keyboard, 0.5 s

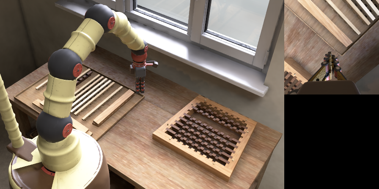R -10 1273 1400, 1 100 0, -14 0 99, 0. Base. Camera 1388, 0 68 73, 100 0 0

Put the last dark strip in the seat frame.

> a106 f3 w40 q12
